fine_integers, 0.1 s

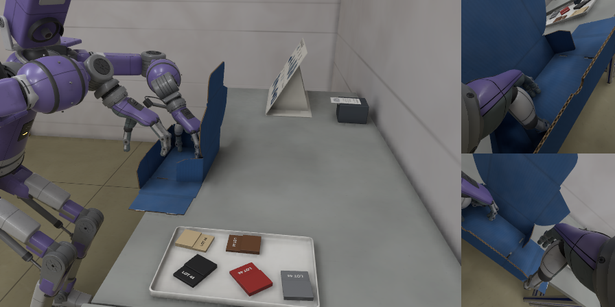R 506 -177 900, -1 0 -100, 100 7 -1, 86, tips 15 -4 125, 21 98 126, 4 97 125, -12 98 121. L 564 41 797, 1 -1 -100, -88 47 -1, 63, tips 14 -7 124, 24 -85 125, 6 -84 125, -10 -40 66. Base. Camera 849 -1053 1300, -13 90 -41, 99 14 1
50615,-17660,90025,-21381,-22965,92,8615,1482,-370,12451,2065,9761,12552,378,9729,12494,-1219,9760,12141,56443,4070,79680,-16146,26928,-112,6297,1435,-672,12402,2358,-8494,12536,621,-8445,12478,-989,-4021,6599,0,0,0

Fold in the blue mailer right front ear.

50796,-17677,89924,-21373,-22948,109,8608,1490,-361,12454,2061,9767,12551,382,9755,12539,-1215,9778,12139,56306,4220,77981,-16148,26952,-17,6238,1638,-1185,12491,2360,-8661,12547,715,-8875,12581,-997,-4035,6626,6,-3,-1
